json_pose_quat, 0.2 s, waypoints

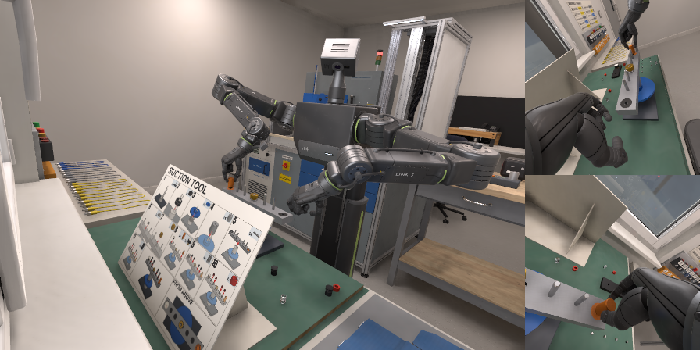R 442 -125 990, 0 1 -100, 95 -30 0, 8, tips 12 25 104, 13 53 105, 6 37 53, -9 36 47, -18 35 43. L 440 211 982, -21 -15 -96, -57 82 0, 17, tips 14 -19 90, 14 -60 92, 5 -37 62, -8 -34 55, -18 -33 50. Base. Camera 992 625 1273, -66 -70 -27, -74 66 8
{"right": {"position": [0.442, -0.125, 0.990], "rotation": [0.003, -0.807, -0.590, -0.003], "gripper": 0.008, "thumb": [0.012, 0.025, 0.104], "index": [0.013, 0.053, 0.105], "middle": [0.006, 0.037, 0.053], "ring": [-0.009, 0.036, 0.047], "little": [-0.018, 0.035, 0.043]}, "left": {"position": [0.440, 0.211, 0.982], "rotation": [0.126, 0.298, -0.945, 0.042], "gripper": 0.017, "thumb": [0.014, -0.019, 0.090], "index": [0.014, -0.060, 0.092], "middle": [0.005, -0.037, 0.062], "ring": [-0.008, -0.034, 0.055], "little": [-0.018, -0.033, 0.050]}, "base": [0.000, 0.000, 0.000]}

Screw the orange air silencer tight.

{"right": {"rotation": [0.002, -0.807, -0.590, 0.000], "gripper": 0.009, "thumb": [0.012, 0.024, 0.104], "index": [0.013, 0.054, 0.105], "ring": [-0.009, 0.036, 0.046]}, "left": {"thumb": [0.013, -0.019, 0.091]}}
